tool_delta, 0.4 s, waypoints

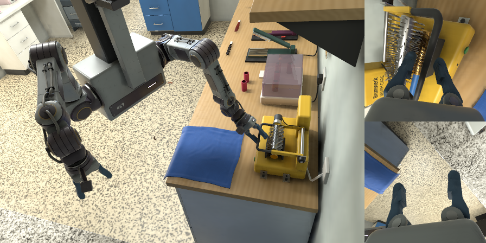R -361 617 446, 0 100 0, -74 0 -67, 72. L 159 906 794, 61 65 -45, -64 74 21, 30. Base. Camera 1044, -13 68 72, 98 18 0

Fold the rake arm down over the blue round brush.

L501498458 B500500500
